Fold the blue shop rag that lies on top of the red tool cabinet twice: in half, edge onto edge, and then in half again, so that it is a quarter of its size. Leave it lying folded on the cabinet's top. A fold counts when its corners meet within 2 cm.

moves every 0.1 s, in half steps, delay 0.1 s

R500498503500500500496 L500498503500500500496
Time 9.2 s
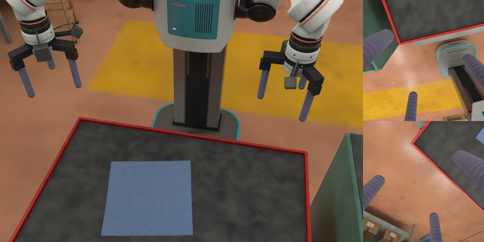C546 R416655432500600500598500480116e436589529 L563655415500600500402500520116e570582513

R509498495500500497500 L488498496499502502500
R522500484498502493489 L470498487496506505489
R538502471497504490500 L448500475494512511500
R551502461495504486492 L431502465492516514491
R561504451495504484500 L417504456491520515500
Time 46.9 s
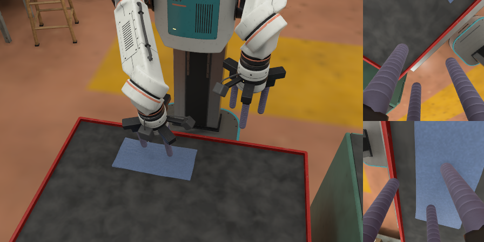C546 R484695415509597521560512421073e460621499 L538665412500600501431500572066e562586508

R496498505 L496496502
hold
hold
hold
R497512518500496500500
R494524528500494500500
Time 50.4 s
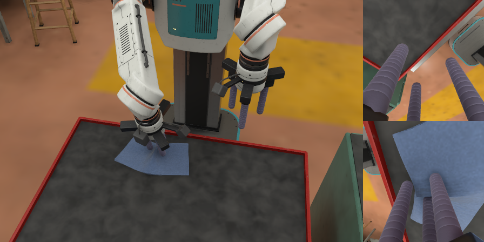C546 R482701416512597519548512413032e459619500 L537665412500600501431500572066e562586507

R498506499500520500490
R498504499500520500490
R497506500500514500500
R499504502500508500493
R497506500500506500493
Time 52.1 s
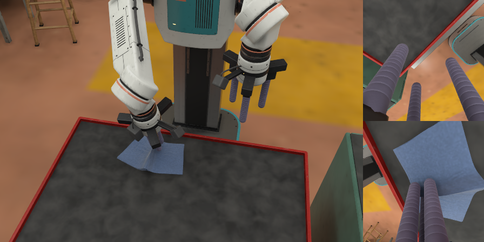C546 R482695415515597517531512406010e458612500 L537657412500600500431500572066e561580508

R500458503e500472493 L499458502e497466490
R499462502e499474492 L499460502e497466490
R498460503e498472493 L499460502e497466490
R499458504e498472493 L499460504e499466492
R499458504e500472493 L499460504e499466492
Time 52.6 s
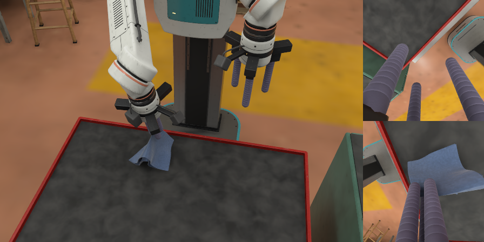C546 R482683415515597517531512406010e458601500 L537645412500600501431500572066e561568508

R499460504e500472493 L499458504e497466490
R499458504e498472493 L500458503e497466490
R498458503e498474493 L499460502e497466490
R498462503e499474492 L498462503e497466490
R499470504e499476492 L498468503e499466489
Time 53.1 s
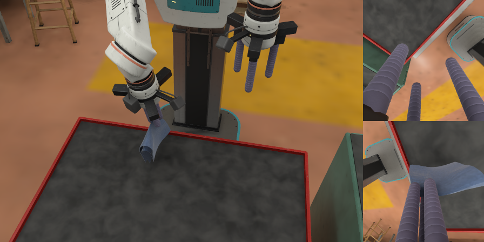C546 R482671415515597517531512406010e458587500 L537633412500600500431500572066e561555508

R499480504e499486492 L499478504e499478489
Re500502493
hold
L499498502
hold
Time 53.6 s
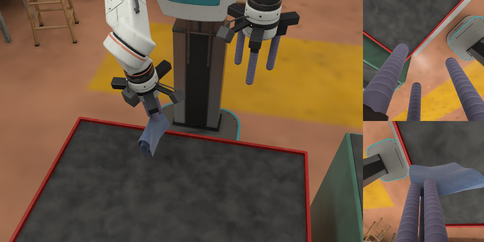C546 R482668415515597517531512406010e458584500 L537630412500600501431500572066e561551507

hold
hold
hold
hold
hold
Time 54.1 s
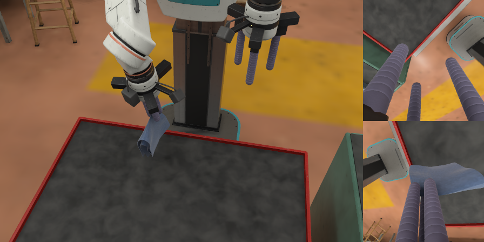C546 R482667415515597517531512406010e458584500 L537630412500600501431500572066e562551507

hold
hold
hold
hold
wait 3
R487498497501498498500
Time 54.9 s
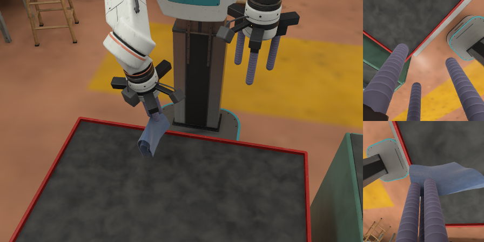C546 R482667415515597517531512406010e458584500 L537630412500600501431500572066e562551507

R475498490
R461498485504498498500
R451500482
R447502484503498500500
R447504490503496500500
